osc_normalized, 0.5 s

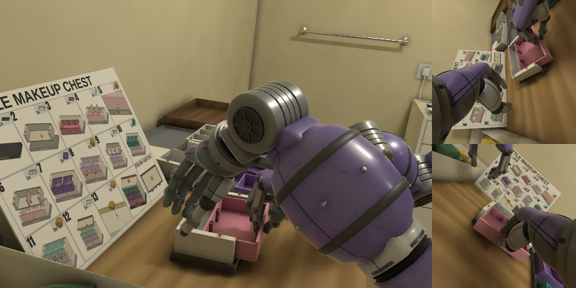R 583 41 52, 24 0 -97, 96 14 24, 0, tips 15 40 123, 23 54 125, 6 53 125, -10 43 56. L 674 206 128, 39 18 -90, -42 91 0, 36, tips 15 -21 124, 21 -73 125, 4 -72 125, -13 -72 121. Base. Camera 500 728 426, 24 -92 -32, -95 -28 9

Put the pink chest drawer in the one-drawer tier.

[0.149, 0.012, 0.002, 0.000, 0.000, 0.000, 1.00, 0.000, 0.000, 0.000, 0.000, 0.000, 0.000, 0.000, 0.000, 0.000, 0.000, 0.000, 0.000, 0.000, 0.000, 0.000, 0.000, 0.000, 0.000, 0.24, 0.000, 0.000, 0.000, 0.000, 0.000, 0.000, 0.000, 0.000, 0.000, 0.000, 0.000, 0.000, 0.000, 0.000, 0.000]
